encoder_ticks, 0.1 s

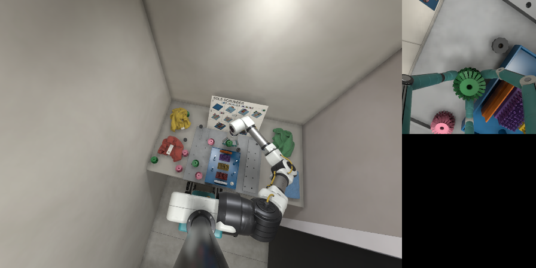R joints 43 34 -59 83 -128 86 43, 508 -141 844, 0 0 -100, -100 6 0, 46, tips 0 -28 198, 25 15 199, -27 16 199. Torso joints 530. Base. Camera 34 2 2031, 40 7 -92, 16 -99 0
2532,2433,1379,2989,594,3021,2540,46,0,-28,198,25,15,199,-27,16,199,530,0,0,2048

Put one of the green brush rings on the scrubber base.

2555,2470,1387,3075,628,3078,2545,31,0,-3,190,-9,-3,186,8,-6,185,530,0,0,2048
